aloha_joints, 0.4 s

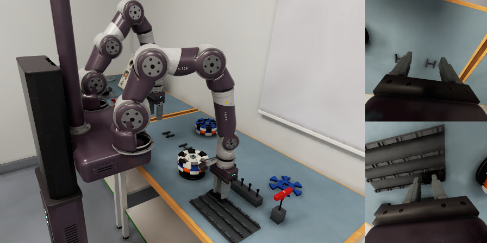R joints 26 21 55 92 1 13 -26, 341 -322 42, -1 1 -100, 1 100 1, 30. L joints 0 30 -4 136 0 18 0, 356 187 163, 0 0 -100, 1 100 0, 70. Torso joints 767. Base. Camera -246 -859 669, 54 73 -41, 81 -58 4
[-0.006, 0.522, -0.061, 2.374, 0.002, 0.310, -0.002, 0.74, 0.446, 0.369, 0.957, 1.598, 0.016, 0.223, -0.449, 0.32, 0.767, 0.000, 0.000, 0.000]

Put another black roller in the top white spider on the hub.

[-0.006, 0.526, -0.066, 2.378, 0.002, 0.308, -0.002, 0.74, 0.447, 0.411, 1.014, 1.526, 0.019, 0.198, -0.460, 0.32, 0.767, 0.000, 0.000, 0.000]
